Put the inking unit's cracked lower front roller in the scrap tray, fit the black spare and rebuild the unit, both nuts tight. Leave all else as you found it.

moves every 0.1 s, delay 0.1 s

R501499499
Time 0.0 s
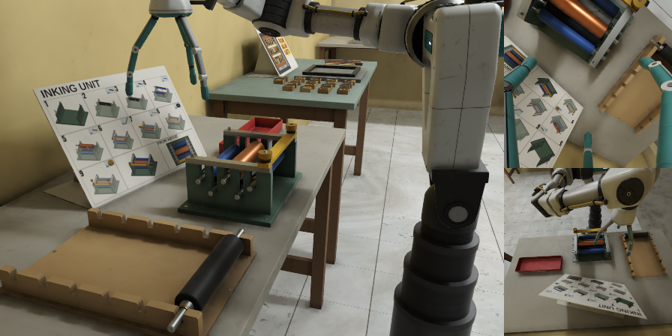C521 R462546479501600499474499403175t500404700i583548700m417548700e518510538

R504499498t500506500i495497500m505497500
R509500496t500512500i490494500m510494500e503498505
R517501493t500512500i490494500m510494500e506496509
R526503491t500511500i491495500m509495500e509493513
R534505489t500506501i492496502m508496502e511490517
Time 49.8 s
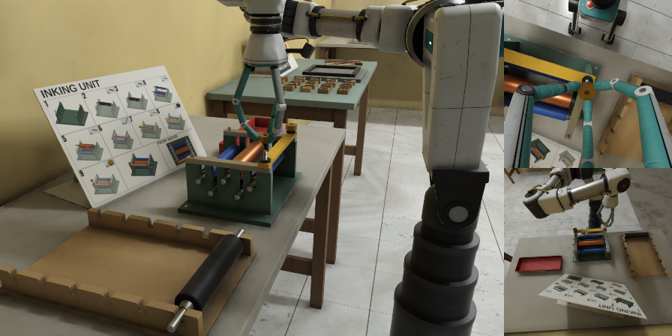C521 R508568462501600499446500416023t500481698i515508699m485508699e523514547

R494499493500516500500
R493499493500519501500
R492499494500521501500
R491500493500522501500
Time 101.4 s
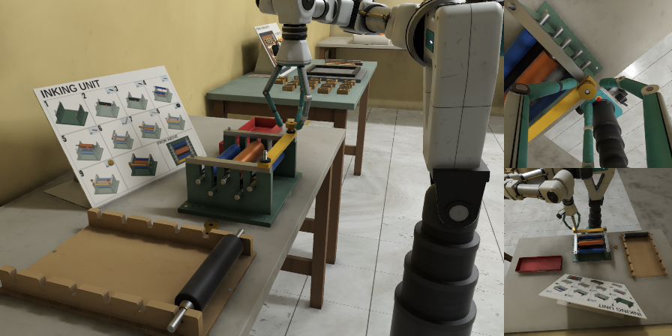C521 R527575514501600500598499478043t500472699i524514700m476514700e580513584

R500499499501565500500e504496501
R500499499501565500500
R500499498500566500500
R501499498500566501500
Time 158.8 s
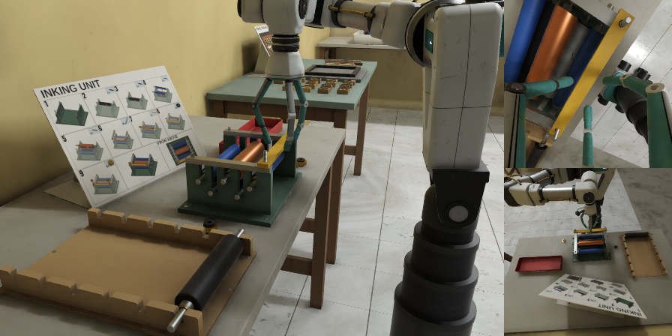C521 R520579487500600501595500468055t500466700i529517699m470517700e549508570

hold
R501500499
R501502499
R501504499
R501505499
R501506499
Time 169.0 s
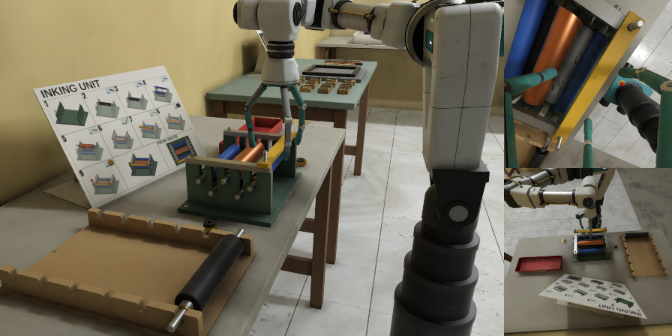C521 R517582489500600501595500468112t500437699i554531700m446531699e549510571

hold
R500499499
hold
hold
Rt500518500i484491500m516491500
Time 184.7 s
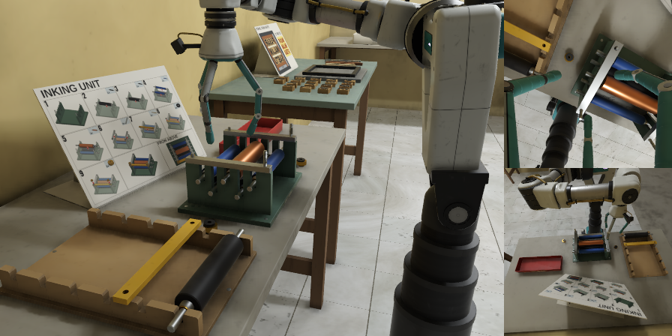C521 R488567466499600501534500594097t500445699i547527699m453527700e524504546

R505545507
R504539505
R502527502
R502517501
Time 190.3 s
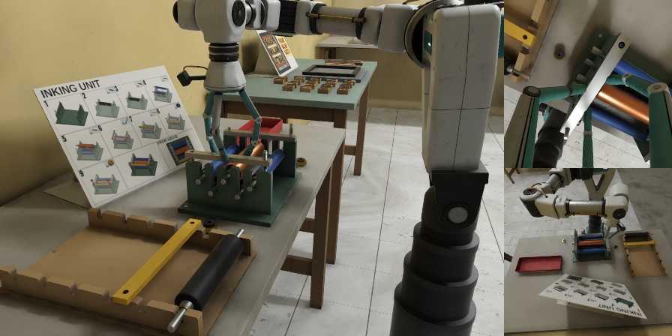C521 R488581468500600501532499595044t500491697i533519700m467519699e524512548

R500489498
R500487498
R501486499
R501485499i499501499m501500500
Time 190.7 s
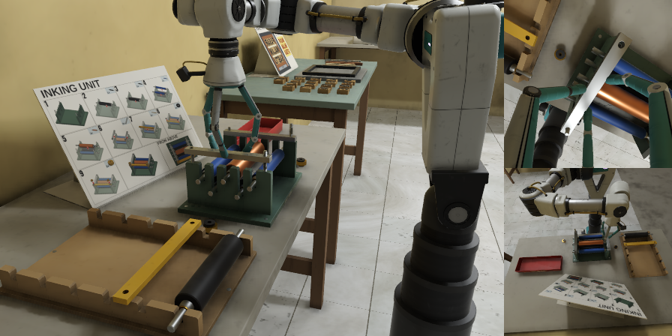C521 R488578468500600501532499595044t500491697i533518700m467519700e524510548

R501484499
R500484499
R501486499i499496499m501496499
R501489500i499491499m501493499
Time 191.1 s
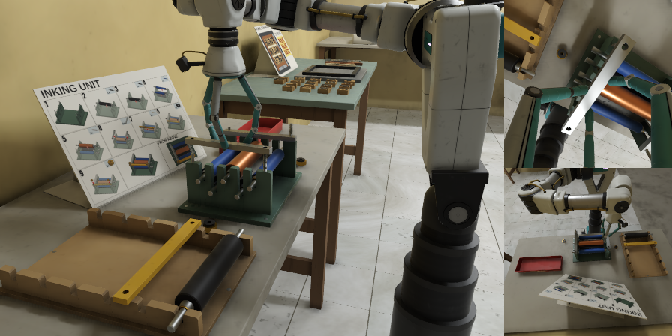C521 R488572468500600501532499595045t500494696i533523699m467522700e525508548

R501492500i499488499m502490498
hold
hold
R501498498i499499501m500497501
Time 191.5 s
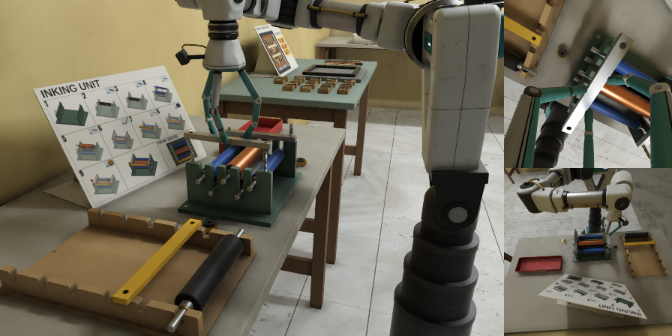C521 R488571468500600501532499595044t500492697i534519699m468520699e525507548

Ri498499501m499497501
Rm499495501
Ri498494499m500493500
R498498498i498490498m501491499
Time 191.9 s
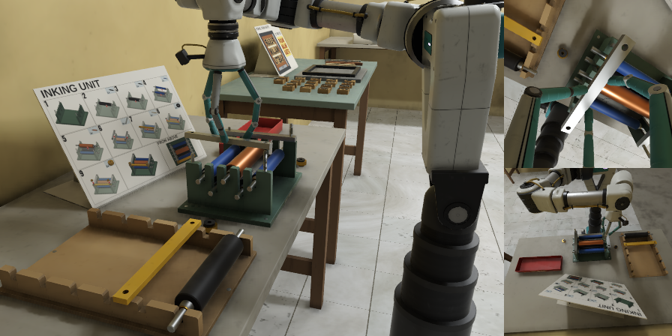C521 R488571468500600501532499595045t500493696i533523701m466521700e525507548

R492497496i499487497m502490498
R484495492
R477493488
R470492483
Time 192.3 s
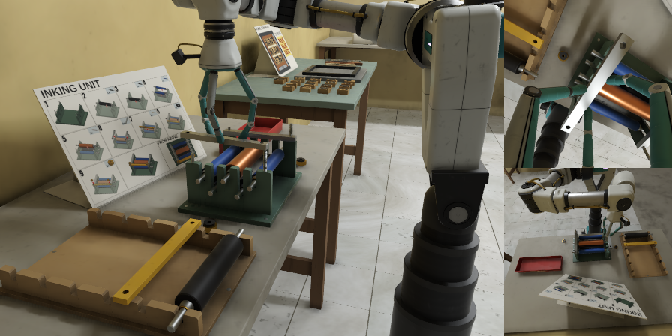C521 R484570467500600501532499595044t500491697i533518699m467519700e522507545

R462493480500500501500
R457495480i499501501m500500499
R454497484i499502501
R454499492i499502501
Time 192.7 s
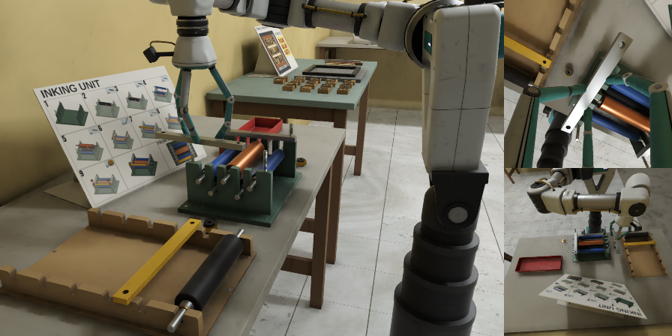C521 R468568460500600501532499595045t500493696i533522700m467522699e516506534

R453502500i498497501m501496500
R453504507i498492500m501493500
R453504510i499487499m502490500
R459508509
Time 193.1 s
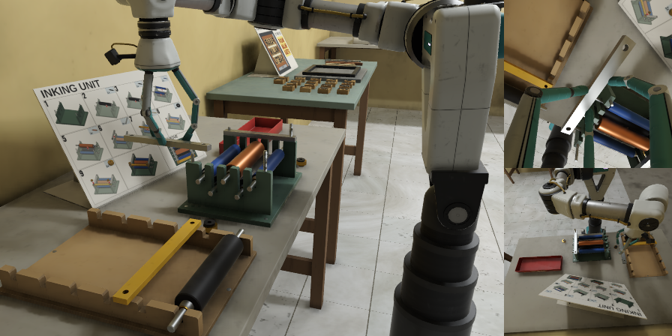C521 R453570461500600501532499595044t500494696i533523701m466521700e512507525

R468515507
R480526504i499498498m500498499
R490535502m500497499
R497542502i500499497m500496498
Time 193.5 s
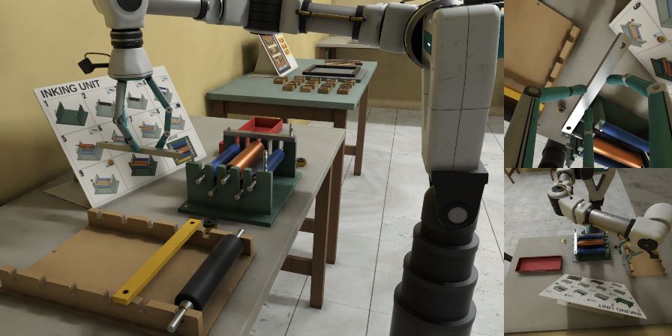C521 R442577464500600501532499595045t500492697i533521700m467521700e510512521

R499546501i500495497m501493498
R500547501i499492498m501490498
R501546500i499489500m501488499
R501541499
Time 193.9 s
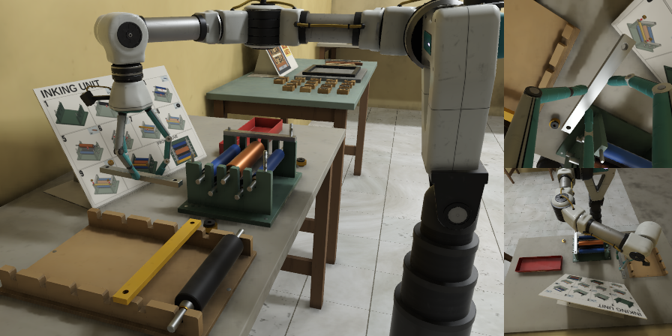C521 R441595465500600501532499595044t500492697i533521698m467520699e510521522

R502534498
R501525498
R501515499
R501508499
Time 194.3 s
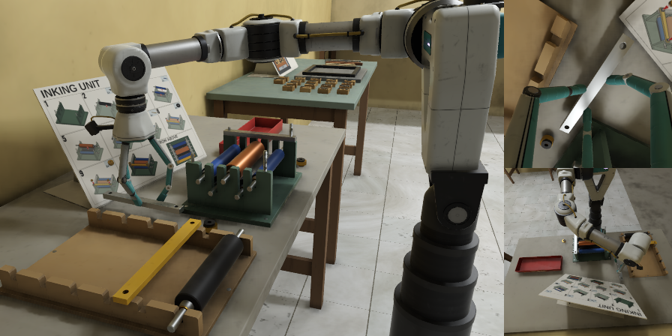C521 R441607465500600501532499595044t500490697i533519699m467518699e510526521

hold
hold
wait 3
R501500499
R501503498
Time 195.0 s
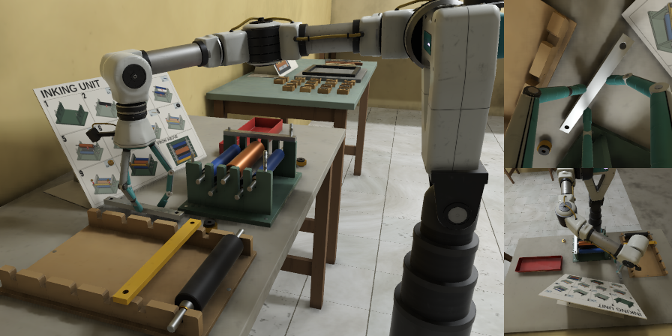C521 R441609465499600501532500595044t500490697i533519699m467518699e510527521

R501506498
R501505499
R501503499
R501501499
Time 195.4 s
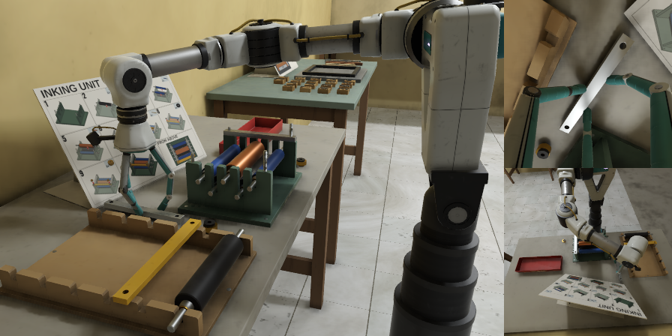C521 R441611465499600501532499595044t500490697i533519699m467518699e510528521

R501501499
hold
hold
hold
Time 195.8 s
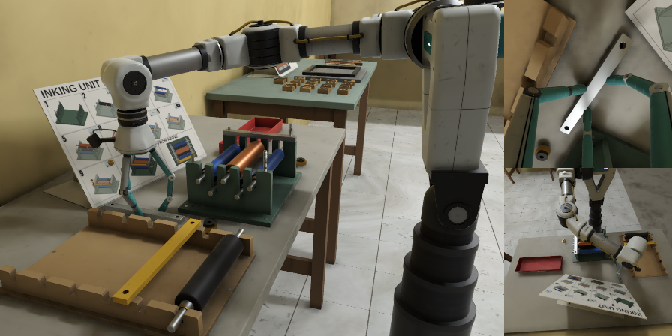C521 R441612465500600501532499595044t500490697i533519699m467518699e510529520

hold
Rt500492499i512507500m487508500
Rt500495498i514508501m485508501
Rt500495498i515509501m484509501
R501500499t500489501i505503500m494504500
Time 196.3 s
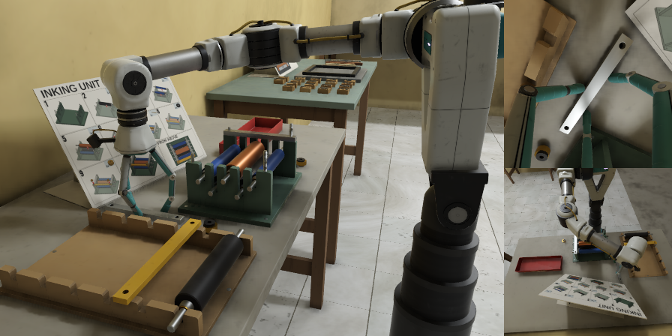C521 R441612465499600501532499595066t500485696i545525700m454524699e510528521

R501500499t500489503i498499500m503500500
Ri495497500m506498500
Rt500497502
Rm503499500
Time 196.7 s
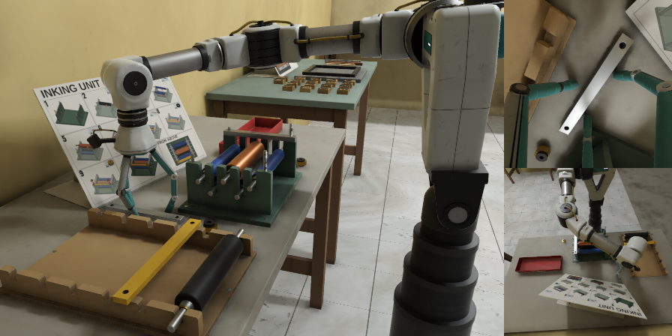C521 R441612465499600501532499595073t500474698i544525700m455525700e510529521

hold
Rt500500501
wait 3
R501494498
R501488498
R501479498
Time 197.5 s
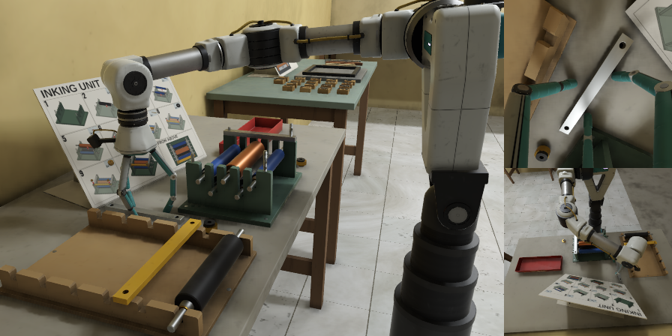C521 R441611465499600501532499595071t500473700i543525700m457525700e510528521

R502475498e499485500
R502480498
hold
R501497499
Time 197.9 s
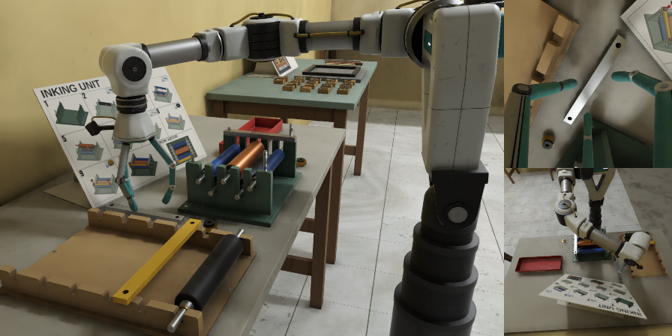C521 R441604464499600501532500595071t500473700i543525700m457525700e510523521

hold
hold
R501489500t500486500i492495500m508496500
R502478501t500480500i497498500m503498500
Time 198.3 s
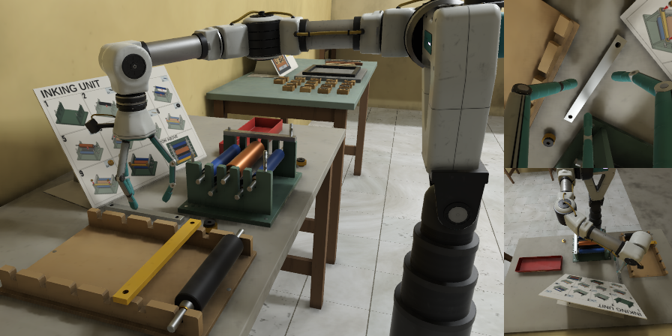C521 R441604464499600501532499595071t500473700i543525700m457525700e510523521

R502462500t500478500i503502500m497502500
R503452499t500484500i509506500m491505500
R502444499
R504444500500501500500
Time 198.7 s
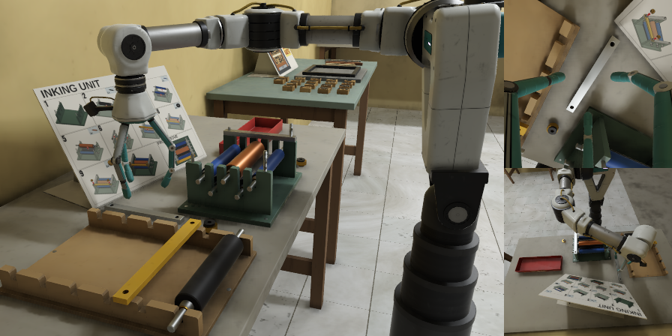C521 R442588465499600501532500595094t500446700i546527700m454526700e510515522

R508453502500508499500
R513464505500515499500
R516473508500521500500
R518476510500522500500
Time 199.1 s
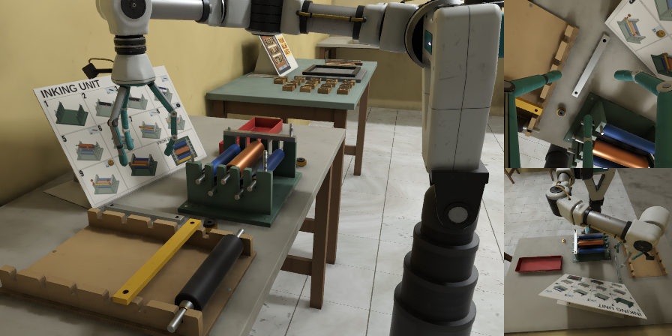C521 R445575466500600501543500590096t500445700i547528700m453527700e512508526

R520477510500523500500
R521477509500523499500
R521477508500523499500
R519477507501522499500
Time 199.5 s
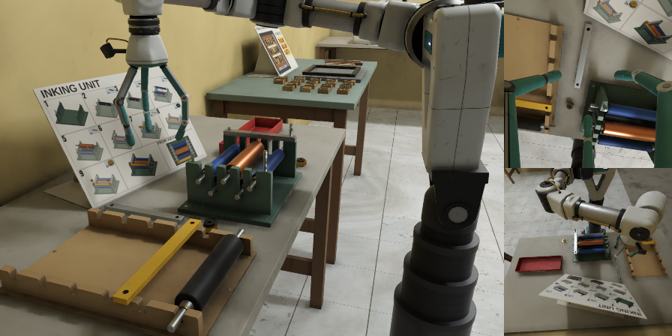C521 R452567470499600500567500574096t500445700i547528700m453527700e516504533

R518481509501522500500
R517487510500522500500
R517493513500523500500
R517497514500523499500
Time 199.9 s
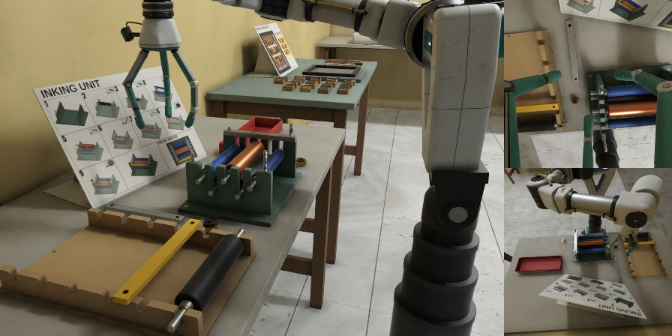C521 R458561473499600501585500552096t500445700i547528700m453527700e519501538

R516499514500523499500
R515499514500523500500
R515499514500522500500
R516499514500522500500
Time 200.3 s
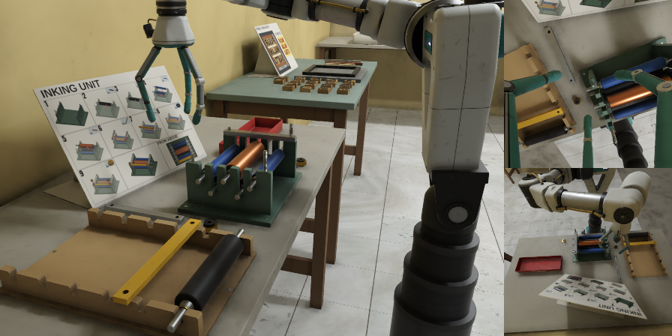C521 R463560479500600501597500526096t500445700i547528700m453527700e524501545

R516500514500522499500
R517501514500523499500
R516501515500523499500
R516501515500523500500
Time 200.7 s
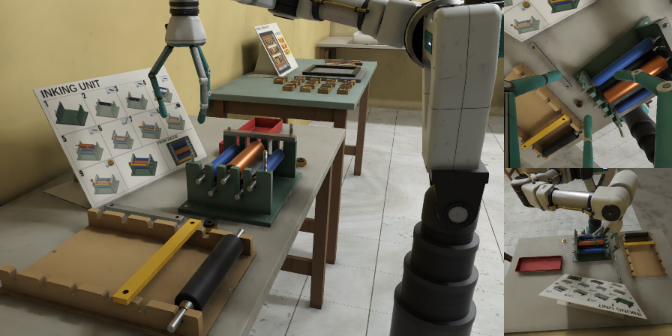C521 R469561485500600500600500497096t500445700i547528700m453527700e528501551

R516500516500522500500
R516500516501522500500
R516500515501522500500
R516501514500523500500e516497515
